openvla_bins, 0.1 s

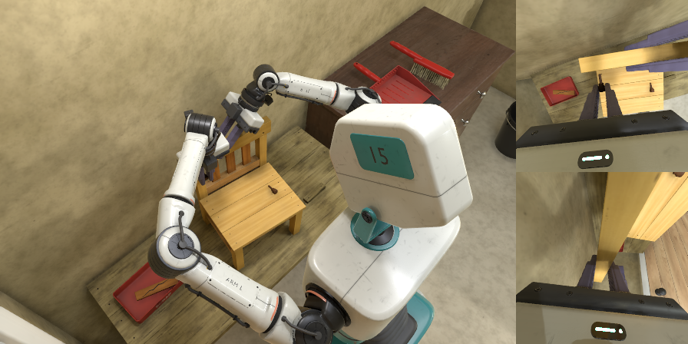R -121 -62 1219, -55 74 39, 57 68 -47, 26. L -148 17 1177, -7 46 89, 83 -47 31, 15. Base. Camera 1321, -1 -57 -82

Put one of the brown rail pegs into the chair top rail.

128 128 128 128 128 128 0 128 128 128 122 132 126 0 128 128 128
